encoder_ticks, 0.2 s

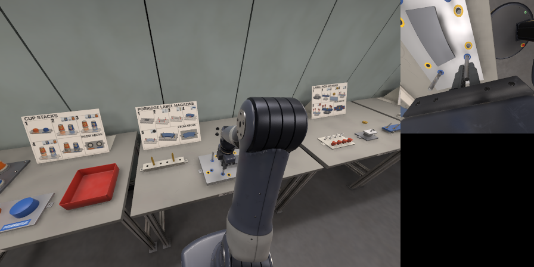R joints 16 26 101 0 53 -106, 430 -104 962, 0 0 -100, -100 1 0, 11. Torso joints 516. Base. Head -14 39. Camera 24 132 1553, 75 -19 -63, -25 -97 0
2229,2343,3197,2049,2649,846,11,516,0,0,2048,1885,2491

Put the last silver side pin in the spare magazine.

2228,2344,3199,2049,2646,847,0,516,0,0,2048,1885,2491
